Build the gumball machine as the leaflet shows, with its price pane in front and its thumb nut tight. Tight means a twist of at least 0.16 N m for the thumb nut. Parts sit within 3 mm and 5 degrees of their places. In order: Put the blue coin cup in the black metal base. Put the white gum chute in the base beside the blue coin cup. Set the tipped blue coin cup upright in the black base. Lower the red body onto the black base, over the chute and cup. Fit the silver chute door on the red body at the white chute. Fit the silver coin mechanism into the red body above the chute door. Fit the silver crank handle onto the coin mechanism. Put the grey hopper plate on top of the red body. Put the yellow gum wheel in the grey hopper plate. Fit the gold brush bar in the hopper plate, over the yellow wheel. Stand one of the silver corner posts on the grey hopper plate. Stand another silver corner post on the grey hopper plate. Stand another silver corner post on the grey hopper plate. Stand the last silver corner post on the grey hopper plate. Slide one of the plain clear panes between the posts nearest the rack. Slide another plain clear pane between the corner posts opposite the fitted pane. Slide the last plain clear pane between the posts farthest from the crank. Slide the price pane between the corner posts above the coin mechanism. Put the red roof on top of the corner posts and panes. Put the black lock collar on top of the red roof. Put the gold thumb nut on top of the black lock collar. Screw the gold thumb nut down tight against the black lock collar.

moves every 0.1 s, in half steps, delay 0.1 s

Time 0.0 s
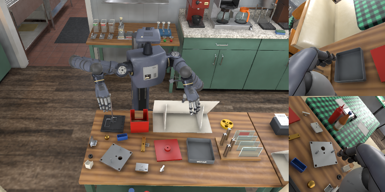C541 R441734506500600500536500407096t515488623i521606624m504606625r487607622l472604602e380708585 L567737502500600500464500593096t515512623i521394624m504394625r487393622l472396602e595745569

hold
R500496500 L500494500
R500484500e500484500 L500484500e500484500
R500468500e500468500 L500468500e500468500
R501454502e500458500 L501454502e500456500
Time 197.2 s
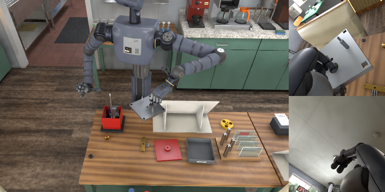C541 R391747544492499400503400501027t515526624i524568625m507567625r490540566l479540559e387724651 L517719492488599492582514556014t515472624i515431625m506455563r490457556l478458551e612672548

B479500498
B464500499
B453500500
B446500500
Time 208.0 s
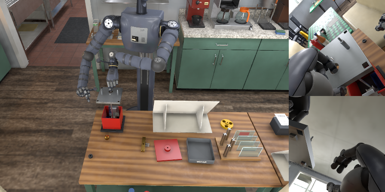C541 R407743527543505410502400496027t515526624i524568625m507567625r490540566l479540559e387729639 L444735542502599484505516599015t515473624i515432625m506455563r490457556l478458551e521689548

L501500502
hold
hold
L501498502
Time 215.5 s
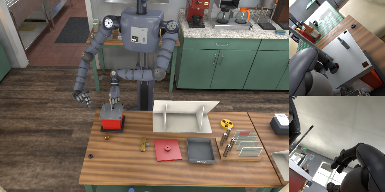C541 R402767538555524420514403480027t515526624i524568625m507567625r490540566l479540559e387728635 L444771542502599483504516599018t515475624i514429625m506455563r490457556l478458551e524715561

Lt500504500i500497500
Lt500508500i500494500m500501505r500502504l501502503
Lt500506500i500496500m500502507r500501503l501503504
Lt500503500i500499500m500502507r500502507l500502504
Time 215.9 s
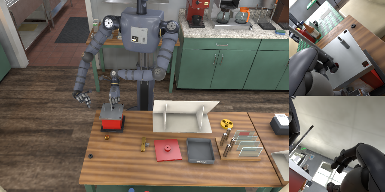C541 R402767538555524420514403480027t515526624i524568625m507567625r490540566l479540559e387728635 L445771542502599483504517599027t515481624i514424625m506456567r490458558l479460553e524715561

Lm500500506r500501504l501502503
Lm500500505l501502503
Lr500500502l501501503
R500500500 Lr500500502
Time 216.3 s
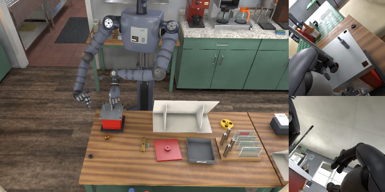C541 R402767538555524420514403480027t515526624i524568625m507567625r490540566l479540559e387728635 L444771542502599483504517599026t515482624i514425625m507457574r490459563l479462557e524715561

Lr500500502
Lr500500502l500500501
hold
L500492500r500501501
L500484500r500501501l500499501
L502482499
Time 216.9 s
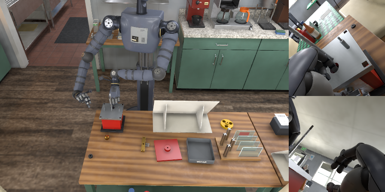C541 R402767538555524420514403480027t515526624i524568625m507567625r490540566l479540559e387728635 L444770542502599483504517599026t515482624i514425625m507457574r490460566l479462559e524715561

L500484497
L499482498
L500480503
L501472514
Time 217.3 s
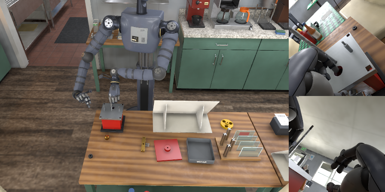C541 R402767538555524420514403480027t515526624i524568625m507567625r490540566l479540559e387728635 L444766542502599483504517598026t515482624i514425625m507457574r490460566l479461560e524714560

L506460526498498501500
L514434527497494503500
L525414521495494504500e508478481
L549420507491496502500
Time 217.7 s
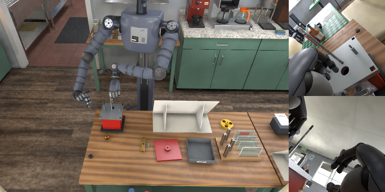C541 R402767538555524420514403480027t515526624i524568625m507567625r490540566l479540559e387728635 L446754547500598482501518598026t515482624i514425625m507457574r490460566l479461560e525711557

L566438493489498499500
L548466490492500499500
L519490495497500500500
hold
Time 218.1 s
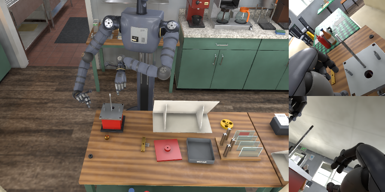C541 R403767538555524420514403480027t515526624i524568625m507567625r490540566l479540559e387728635 L457743546500597475500525597026t515482624i514425625m507457574r490460566l479461560e532708554

hold
hold
hold
hold
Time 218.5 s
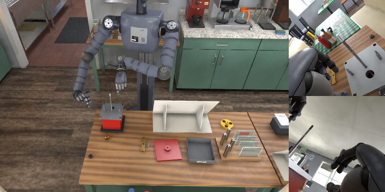C541 R402767538555524420514403480027t515526624i524568625m507567625r490540566l479540559e387728635 L456743546500597475500525597026t515482624i514425625m507457574r490460566l479461560e532709554

hold
hold
L538484487496500501500t500497500i500503500e537486486
L577466474490500500500t501493499i501507499r500500499
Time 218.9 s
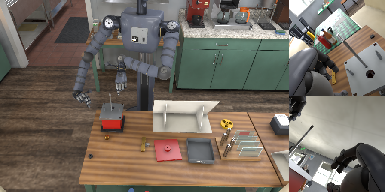C541 R402767538555524420514403480027t515526624i524568625m507567625r490540566l479540559e387728635 L457743546500597475500525597026t515482624i514425625m507457574r490460566l479461560e535707553

L589458467487498500500t500497500i500503500r500499500
L585456465487498500500t501492499i501509499m500500499r500500499l500500499e575460476
L577458459489496499500t500501501i500498501m500500501r500500501l500501500
L571462451489496499500i500498500l500500501e577458490
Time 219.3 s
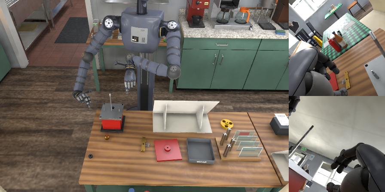C541 R403767538555524420514403480027t515526624i524568625m507567625r490540566l479540559e387729635 L476734538500594466499534594016t515475624i515432625m507457573r490460566l479461559e553700548

L573462444488496497500l500500501
L581462441488496497500t500502500
L582464439487494500500e587460510
L579464442487494500500
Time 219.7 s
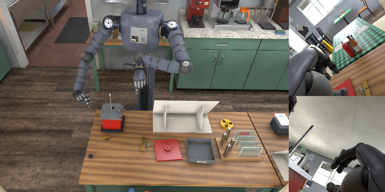C541 R402767538555524420514403480027t515526624i524568625m507567625r490540566l479540559e387728635 L493725525502590458497543590021t515478624i515428625m507457575r490460567l479461560e572691548

L577468446487496500500
L580474449487496500500e582468532
L585484455490494500500
L591492463493492501500
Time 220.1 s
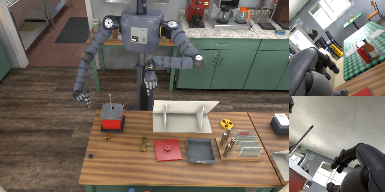C541 R402767538555524420514403480027t515526624i524568625m507567625r490540566l479540559e387728635 L511719512504586449493551586021t515478624i515428625m507457575r490460567l479461560e590684555

L595494468494488502500e573476549
L596492469497486503500
L597492471498486504500
L598496472498488504500
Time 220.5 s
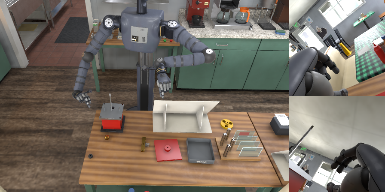C541 R403767538555524420514403480027t515526624i524568625m507567625r490540566l479540559e387728634 L532717505507585447485553583021t515478624i515428625m507457575r490460567l479461560e606679567

L596498476500488503500
L596500479500486503500
L598500485498486504500
L601502491498488504500
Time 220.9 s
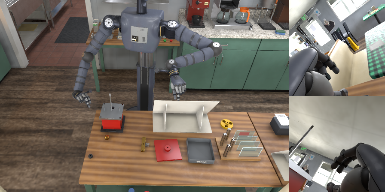C541 R402767538555524420514403480027t515526624i524568625m507567625r490540566l479540559e387728635 L554717499510584447475553581021t515478624i515428625m507457575r490460567l479461560e617674580

L603502494501486504500
L604502496503486507500
L604504499505486509500
L602508503505486509500
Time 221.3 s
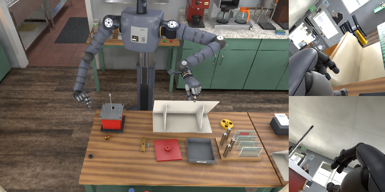C541 R402767538555524420514403480027t515526624i524568625m507567625r490540566l479540559e387728635 L577717498511586450465551579021t515478624i515428625m507457575r490460567l479461560e624668593

L602510503505486509500
L603510504505484509500e514486550
Re493500503 L602514506506484511500
L602516508506486511500e508488539
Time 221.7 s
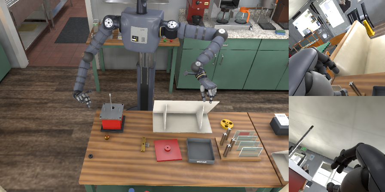C541 R402768538554524420514403480027t515526624i524568625m507567625r490540566l479540559e386728635 L599720499510588454452545576021t515478624i515428625m507457575r490460567l479461560e627664604

Re500496497 L601518511506486511500
L600522512506484511500e505494529
Re503498497 L598524514506484511500
L593528517507484512500
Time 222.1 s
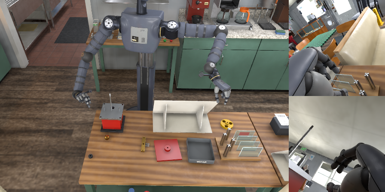C541 R402767538555524420514403480027t515526624i524568625m507567625r490540566l479540559e386728635 L622725501507591460440536571021t515478624i515428625m507457575r490460567l479461560e628662611

L588536527506482513500
L580546536506484513500e503500516
L572554542506484513500
L563560544504484515500
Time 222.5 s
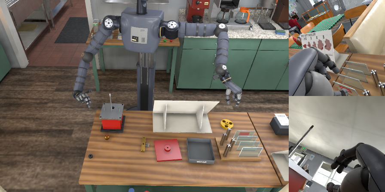C541 R402767538555524420514403480027t515526624i524568625m507567625r490540566l479540559e386728635 L640734508502593465429526565021t515478624i515428625m507457575r490460567l479461560e629661613

L550552540503488510500
L534536529502492506500
L518518516
L505506506
